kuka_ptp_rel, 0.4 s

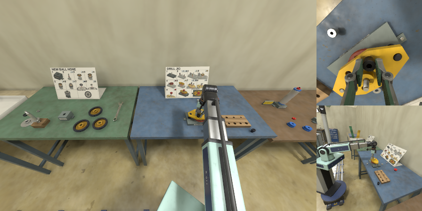R joints -23 100 89 89 0 -100 24, 626 250 97, 0 0 -100, 0 100 0, 23. Torso joints 574. Base. Camera 22 215 716, 58 40 -71, 56 -83 0

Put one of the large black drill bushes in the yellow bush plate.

PTP_REL {A1 -0.03, A2 -0.32, A3 -0.9, A4 -0.9, A5 0.00, A6 0.32, A7 0.03}
GRIP(13.6)
